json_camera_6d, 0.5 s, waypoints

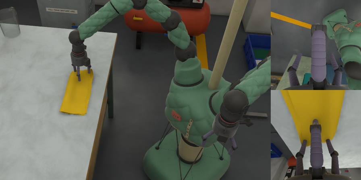R -292 -87 1658, -4 68 74, -91 28 -31, 74. L 311 202 1165, -4 68 74, -64 -58 50, 102. Camera 2027, 4 -68 -73
{"right": {"position": [-0.292, -0.087, 1.658], "rotation": [0.412, 0.683, -0.604, -0.910, 0.279, -0.307], "gripper": 0.074}, "left": {"position": [0.311, 0.202, 1.165], "rotation": [-0.765, 0.453, -0.457, -0.643, -0.581, 0.499], "gripper": 0.102}}

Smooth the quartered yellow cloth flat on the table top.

{"right": {"position": [-0.291, -0.076, 1.674], "rotation": [0.412, 0.682, -0.604, -0.910, 0.280, -0.305], "gripper": 0.085}, "left": {"position": [0.311, 0.202, 1.165], "rotation": [-0.765, 0.453, -0.458, -0.643, -0.581, 0.499], "gripper": 0.102}}
